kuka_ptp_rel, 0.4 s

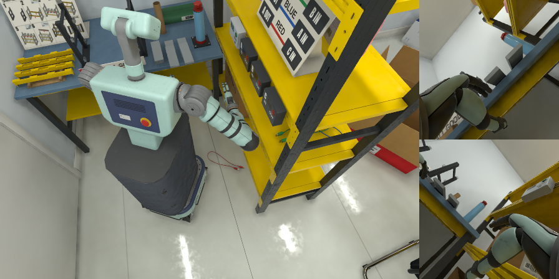R joints 1 54 -33 99 28 49 -14, 442 -258 740, 78 45 -42, 37 21 91, 81, tips 13 -11 103, 18 89 104, 4 90 105. L joints 28 8 -69 87 46 134 -137, 431 63 751, 78 45 -42, -36 -21 -91, 55, tips 13 -5 104, 18 -73 105, 4 -73 105. Torso joints 176. Base. Camera -488 -504 1829, 47 19 -86, 30 -95 -5

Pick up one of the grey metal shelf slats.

L: PTP_REL {A1 0.13, A2 -0.31, A3 0.40, A4 -0.05, A5 -1.15, A6 -0.58, A7 -0.42}
L: GRIP(54.3)
L: SET_thumb({thumb_x 0.0, thumb_y -1.0, thumb_z 0.0})
L: SET_middle({middle_x 0.0, middle_y 1.1, middle_z 0.0})
SET_base({forward 0.0, left -0.1, turn_left -0.05})
